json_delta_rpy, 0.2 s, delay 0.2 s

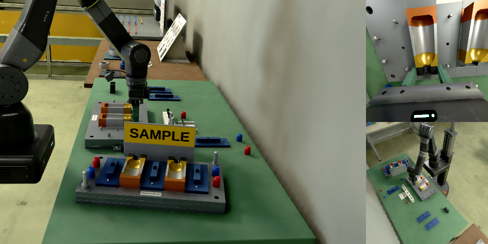R 442 109 914, 1 0 -100, 0 100 0, 50. Base. Camera 423 -1146 1412, 13 92 -37, 99 -12 6

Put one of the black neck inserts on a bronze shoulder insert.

{"arm": {"position": {"x": 0.2, "y": -0.2, "z": 0.7}, "grip": 0.56}}
